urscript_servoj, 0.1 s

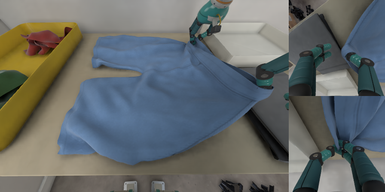R joints 83 45 -93 65 78 -48 -43, 645 -226 28, 38 0 -93, 0 100 0, 0, tips 0 -3 146, 12 5 148, -12 2 146. L joints 115 -7 -98 74 -78 57 162, 294 -252 94, 6 -13 -99, 49 87 -9, 27, tips 0 23 146, 12 -22 147, -12 -21 147. Torso joints 483. Base. Head 0 54. Camera 181 0 248, 58 0 -81, 0 -100 0
servoj([1.4455, 0.7786, -1.6200, 1.1396, 1.3686, -0.8397, -0.7566]) # right
rq_move(255) # right
set_thumb([0.000, -0.003, 0.146]) # right
set_index([0.012, 0.005, 0.148]) # right
set_middle([-0.012, 0.002, 0.146]) # right
servoj([2.0123, -0.1172, -1.7098, 1.2939, -1.3575, 0.9896, 2.8260]) # left
rq_move(200) # left
set_thumb([0.000, 0.023, 0.146]) # left
set_index([0.012, -0.022, 0.147]) # left
set_middle([-0.012, -0.021, 0.147]) # left
set_torso([0.483])
set_base([0.000, 0.000, 0.0000])
set_head([-0.0010, 0.9480])

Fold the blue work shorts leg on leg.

servoj([1.4456, 0.7773, -1.6201, 1.1378, 1.3695, -0.8411, -0.7576]) # right
set_thumb([0.000, 0.026, 0.125]) # right
set_index([0.012, -0.020, 0.133]) # right
set_middle([-0.012, -0.020, 0.133]) # right
servoj([2.0233, -0.1081, -1.6923, 1.2936, -1.3436, 1.0058, 2.8089]) # left
rq_move(204) # left
set_thumb([0.000, 0.021, 0.145]) # left
